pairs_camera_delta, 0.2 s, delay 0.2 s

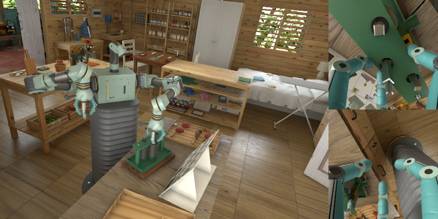R -427 23 1195, -10 90 43, -22 -44 87, 46, tips 0 -31 147, 27 16 147, -27 15 146. L -62 182 1312, -14 89 44, -72 -40 57, 48, tips 0 51 146, 12 -16 143, -20 -15 143. Base. Camera 910, 10 -90 -43

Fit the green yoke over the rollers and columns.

R: position x=+0 y=+0 z=+0 grip=+1 thumb thumb_x=+0 thumb_y=+0 thumb_z=+0 index index_x=+0 index_y=+0 index_z=+0 middle middle_x=+0 middle_y=+1 middle_z=+0 | L: position x=-2 y=-4 z=+1 rotation rx=+0.0 ry=+0.0 rz=+0.1 grip=-15 thumb thumb_x=+0 thumb_y=-44 thumb_z=-14 index index_x=+1 index_y=+30 index_z=-9 middle middle_x=+1 middle_y=+25 middle_z=-8 | base forward=+0 left=+0 turn_left=+0.0
